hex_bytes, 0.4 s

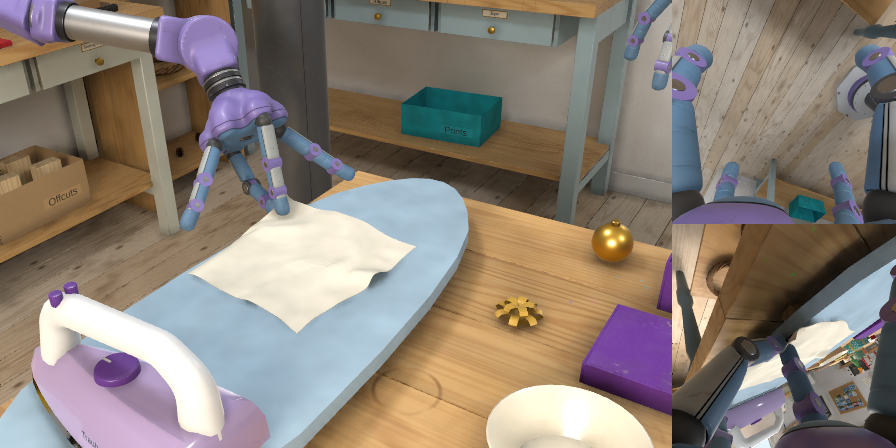R -103 484 947, 39 74 -55, 51 -67 -55, 0, tips 0 -10 181, 142 0 161, 0 6 182, -142 0 161. L 562 358 1144, 0 100 0, -76 0 -65, 195, tips 0 110 179, 110 0 179, 0 -110 179, -110 0 179. Camera 551, -2 48 88, 100 4 0

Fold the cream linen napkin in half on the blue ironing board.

7EE82A80781C803800FFF800800800798800855800800800868800855800800800800800800000800800800800800800800800800800800800
